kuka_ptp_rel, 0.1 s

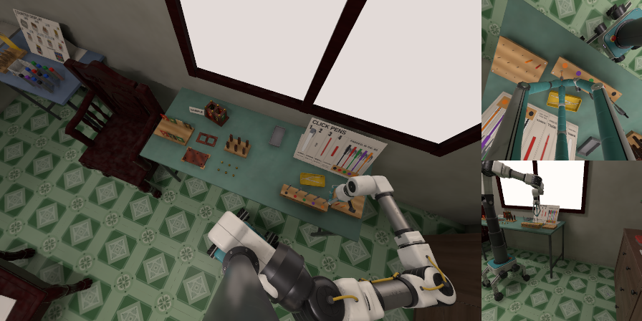R joints 66 51 -88 95 -107 76 119, 481 -213 930, 0 0 -100, -29 96 0, 0, tips 0 -6 199, 5 3 199, -6 4 199. Torso joints 539. Base. Head 39 69. Camera 19 26 2038, 28 23 -93, 63 -78 -1

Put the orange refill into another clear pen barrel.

PTP_REL {A1 -0.35, A2 -0.19, A3 -0.05, A4 -0.38, A5 -0.22, A6 -0.35, A7 -0.10}
SET_thumb({thumb_x 0.0, thumb_y -1.0, thumb_z 0.5})
SET_index({index_x 1.4, index_y 1.1, index_z 0.8})
SET_middle({middle_x -1.1, middle_y 1.4, middle_z 1.0})
